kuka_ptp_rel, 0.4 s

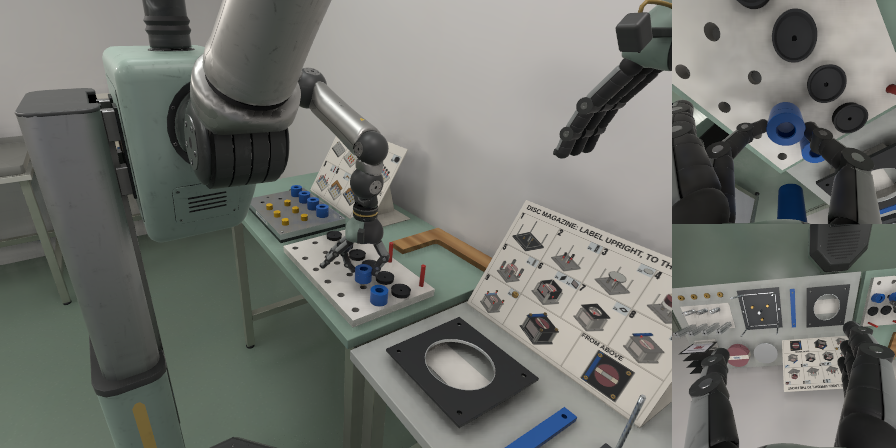R joints -3 145 -3 88 -83 55 2, 403 -539 498, 0 0 -100, 0 100 0, 126, tips 0 -75 145, 23 74 147, 0 74 147, -23 74 147. L joints 87 10 -109 100 -71 -6 -45, 434 1 55, 0 0 -100, 71 -71 0, 37, tips 0 30 145, 23 -98 133, 0 -24 146, -23 -99 133. Torso joints 846. Base. Camera -68 -729 622, 45 77 -45, 87 -50 1

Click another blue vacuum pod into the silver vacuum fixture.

R: PTP_REL {A1 -0.06, A2 0.03, A3 0.04, A4 -0.03, A5 0.00, A6 0.02, A7 0.02}
L: PTP_REL {A1 2.63, A2 11.83, A3 -0.19, A4 8.44, A5 -0.51, A6 -0.12, A7 -3.82}
L: GRIP(22.2)
L: SET_thumb({thumb_x 0.0, thumb_y -1.1, thumb_z -0.5})
L: SET_index({index_x 0.0, index_y 8.1, index_z 6.1})
L: SET_middle({middle_x 0.0, middle_y 1.4, middle_z 0.3})
L: SET_ring({ring_x 0.0, ring_y 7.6, ring_z 5.8})
